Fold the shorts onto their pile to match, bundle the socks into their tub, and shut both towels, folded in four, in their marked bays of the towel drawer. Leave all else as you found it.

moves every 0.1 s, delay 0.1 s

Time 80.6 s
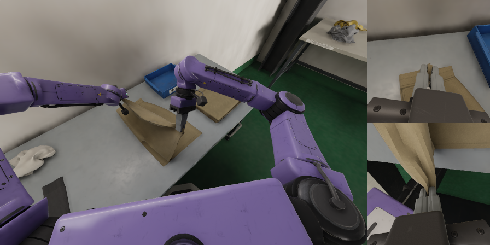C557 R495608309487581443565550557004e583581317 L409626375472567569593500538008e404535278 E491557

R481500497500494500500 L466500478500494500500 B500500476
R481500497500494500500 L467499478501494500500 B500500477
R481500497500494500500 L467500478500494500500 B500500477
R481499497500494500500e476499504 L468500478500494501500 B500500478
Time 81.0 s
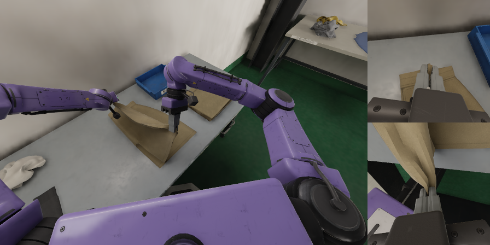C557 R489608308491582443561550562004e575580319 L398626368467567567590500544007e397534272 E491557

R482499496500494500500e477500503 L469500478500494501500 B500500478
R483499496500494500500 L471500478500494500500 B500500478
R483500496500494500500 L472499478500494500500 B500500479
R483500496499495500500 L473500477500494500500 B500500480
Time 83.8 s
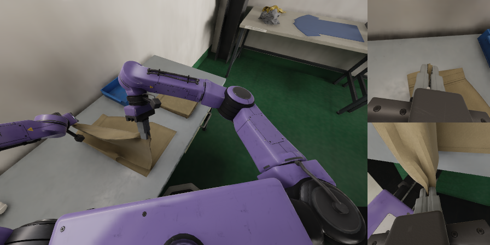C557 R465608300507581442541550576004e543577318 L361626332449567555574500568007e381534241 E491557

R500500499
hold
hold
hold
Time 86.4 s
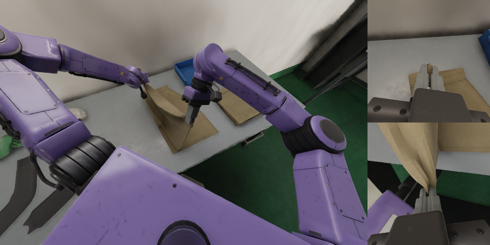C560 R504602308477585453579544542004e582571282 L441625396489567574599500514007e406533309 E526560

R480477490506502495500
R480477490506502495500
R481478490506501495500
R487484493504501496500
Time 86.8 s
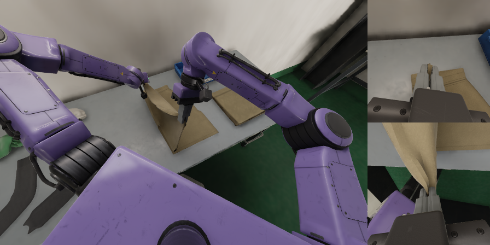C560 R498595305481590460583537543004e578564282 L441626396489567574599500514007e406533309 E526560

hold
hold
L501500500
hold
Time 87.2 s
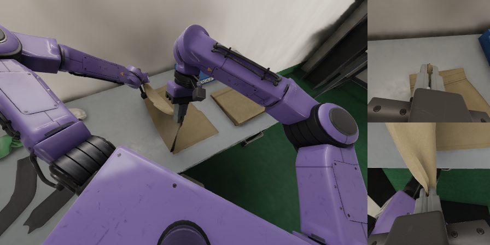C560 R496593304482591462584534543004e576562282 L441626396489567574599500514007e406533309 E526560

hold
hold
hold
hold
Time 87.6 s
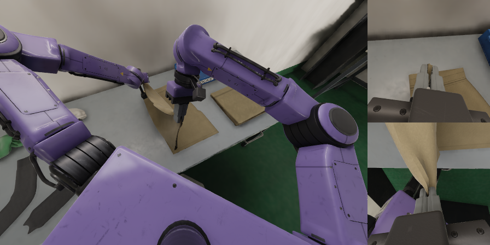C560 R496593304482591462583534543004e577562282 L441626396489567574599500514007e406533309 E526560

hold
hold
hold
R511501505499500503500 L501500502499498501500
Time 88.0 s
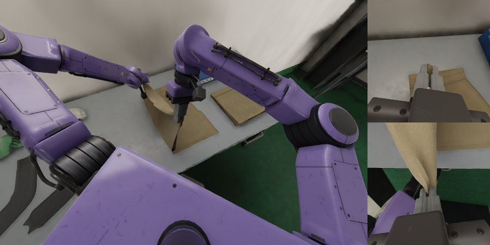C560 R496593304482591462583534543004e577562282 L441626396489567574599500514007e406533309 E526560

R521503511498500505500e516512497 L503501503497497501500
R530506515497501508500e524519495 L505502505496496502500
R533509516497501508500e524521494 L508503506495495502500
R533510515497501508500 L508504506495495503500
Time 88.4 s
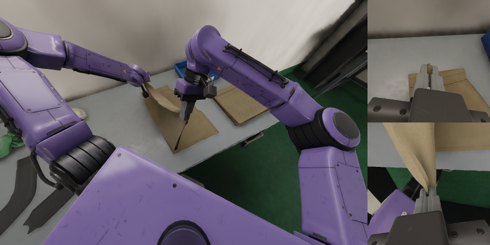C560 R504594309475588460581542541004e583567281 L442626397485570570598503518007e411532312 E526560

R532512514497500508500 L508505505494495503500
R531514513498501508500 L508507505494495504500
R531516512499501508500 L509508506493495505500
R530519512499502508500e520526489 L510509507493495505500
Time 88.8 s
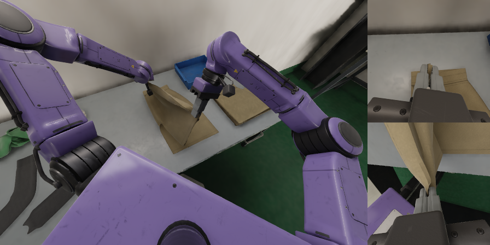C560 R514599314467585458577550540004e591573278 L445628399478574564597508524007e420530317 E526560

R529521512499502508500 L511509507493496505500
R527524511499502508500 L511510507493496505500
R525525511499502508500 L510510506492496505500
R523526511500502508500 L510511506491495505500
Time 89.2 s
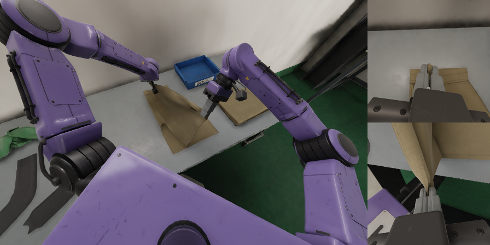C560 R523606318458581458573557537004e596582275 L449632401471577556595516527007e429531322 E526560

R522527511500502508500e508525490 L511511506491494505500
R521529511500502507500e506525490 L511512506491494505500
R520531511499502507500e503525491 L511513507490494505500
R519532510499503507500e502524491 L510513507490494505500
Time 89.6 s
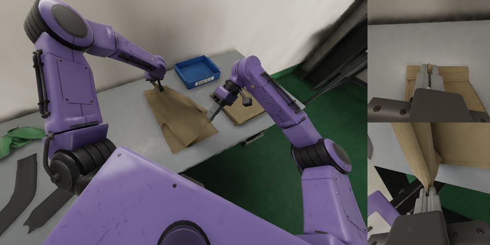C560 R530615322450576459568564536004e598590272 L453635403463581545592524532007e438536327 E526560

R518533510500503507500e501524491 L509513506490494505500
R516533508500503507500e500523491 L508513506490494505500
R513534507500503506500e499522491 L508514505491494505500
R511534506500503506500e497521492 L508514505491494505500
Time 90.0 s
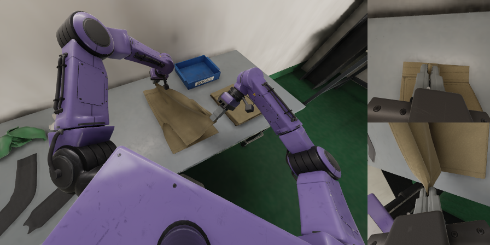C560 R535626325442572461564569533004e598597269 L456640405456583533588533535007e445543331 E526560

R509535505500503506500e496521492 L508515504491494504500
R509536505501503506500e495521492 L508515504491494503500
R509537504501503506500e494521492 L507516503491494503500
R508538502500503506500e494520491 L506516503492494504500
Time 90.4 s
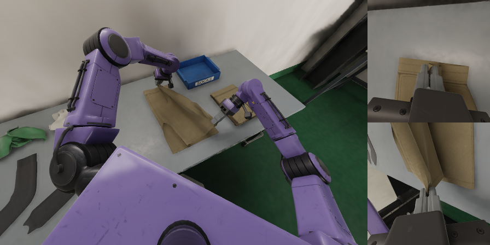C560 R538638327436568463560574531004e597604266 L458645407450584521584541537006e452553335 E526560

R506537500500503505500e494519492 L505516502492494504500
R504527499500502504500 L503512501
L501506500497498501500
hold
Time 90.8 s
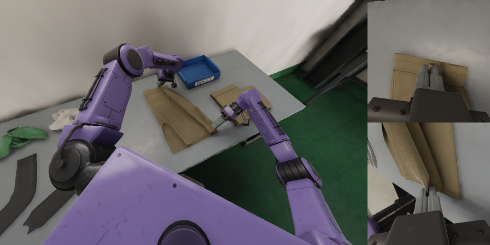C560 R540647327432564465557577530004e595609264 L460649407446584512580546538006e457561336 E526560

R500501499 L499500500
hold
hold
hold
